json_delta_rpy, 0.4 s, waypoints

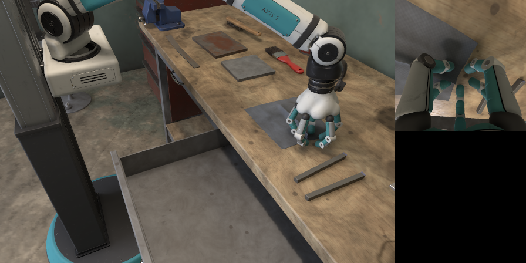R 576 -499 165, 2 -8 -100, -61 -79 5, 41, tips 0 -33 142, 26 -8 140, 15 22 140, -16 21 140, -26 -8 140. Camera 67 -951 702, 29 72 -63, 92 -39 -3

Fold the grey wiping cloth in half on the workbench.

{"arm": {"position": {"x": 0.5, "y": 1.4, "z": -0.8}, "rotation": {"roll": -0.3, "pitch": 0.0, "yaw": 0.0}, "grip": 0.29, "thumb": {"thumb_x": 0.0, "thumb_y": 0.6, "thumb_z": 2.1}, "index": {"index_x": 3.4, "index_y": -0.7, "index_z": 3.8}, "middle": {"middle_x": 2.5, "middle_y": 2.7, "middle_z": 3.8}, "ring": {"ring_x": -1.9, "ring_y": 2.7, "ring_z": 3.8}, "little": {"little_x": -3.3, "little_y": -0.6, "little_z": 3.8}}}
